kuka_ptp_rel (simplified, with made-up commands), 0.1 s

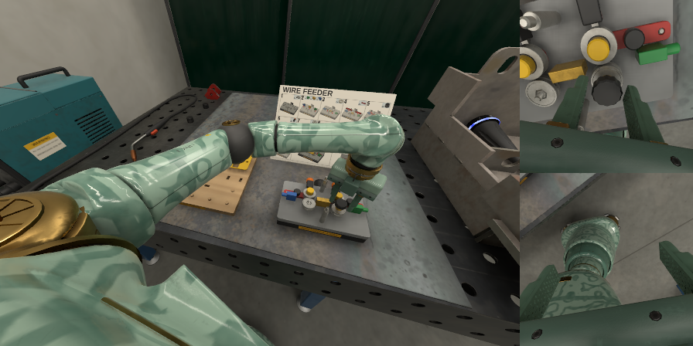R joints 135 50 -89 124 -98 126 -147, 335 -195 333, 0 0 -100, 0 -100 0, 110. L joints 86 12 -77 82 119 -122 -75, 513 27 104, 0 0 -100, -8 -100 0, 40. Torso joints 308. Base. Head 35 44. Camera 145 47 498, 59 41 -70, 57 -82 0

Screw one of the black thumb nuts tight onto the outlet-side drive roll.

L: PTP_REL {A1 1.68, A2 -0.03, A3 -2.37, A4 -0.54, A5 1.00, A6 2.05, A7 11.88}
